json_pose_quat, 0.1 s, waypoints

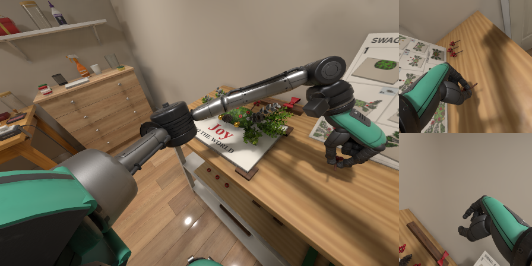R 679 146 1197, 50 8 -86, 85 13 51, 11, tips 15 29 124, 15 65 125, 6 44 74, -10 40 66, -21 39 59. L 521 -89 853, -5 -1 -100, 14 99 -2, 0, tips 16 -37 124, 16 -53 125, 7 -44 69, -10 -41 62, -21 -40 56. Base. Head 34 28. Camera 199 50 1171, 57 49 -66, 54 -83 -16
{"right": {"position": [0.679, 0.146, 1.197], "rotation": [0.170, 0.626, 0.734, 0.202], "gripper": 0.011, "thumb": [0.015, 0.029, 0.124], "index": [0.015, 0.065, 0.125], "middle": [0.006, 0.044, 0.074], "ring": [-0.010, 0.040, 0.066], "little": [-0.021, 0.039, 0.059]}, "left": {"position": [0.521, -0.089, 0.853], "rotation": [0.027, -0.073, -0.997, 0.006], "gripper": 0.000, "thumb": [0.016, -0.037, 0.124], "index": [0.016, -0.053, 0.125], "middle": [0.007, -0.044, 0.069], "ring": [-0.010, -0.041, 0.062], "little": [-0.021, -0.040, 0.056]}, "base": [0.000, 0.000, 0.000], "head": [0.593, 0.489]}

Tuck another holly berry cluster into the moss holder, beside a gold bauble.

{"right": {"position": [0.678, 0.147, 1.196], "middle": [0.006, 0.044, 0.073], "ring": [-0.010, 0.040, 0.065]}, "left": {"position": [0.514, -0.110, 0.854], "rotation": [0.029, -0.090, -0.995, 0.006], "thumb": [0.016, -0.041, 0.123], "index": [0.016, -0.051, 0.125], "middle": [0.007, -0.044, 0.070], "ring": [-0.010, -0.041, 0.061]}, "base": [0.001, 0.000, 0.040], "head": [0.581, 0.491]}
